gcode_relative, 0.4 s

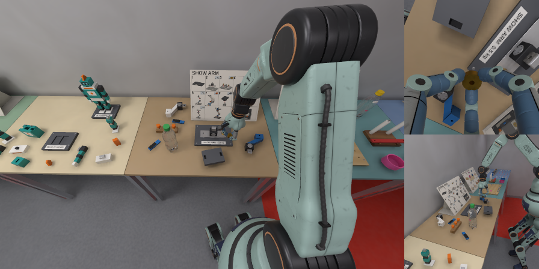R 429 -84 135, -1 8 -100, 98 -21 -2, 19, tips 0 -18 146, 16 8 147, -14 8 146. Base. Camera 42 188 780, 55 -18 -82, -30 -95 0

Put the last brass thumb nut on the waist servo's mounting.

G91 G1 X55.3 Y51.9 Z1.0 A-1.4 B0.0 C13.9 S4.1
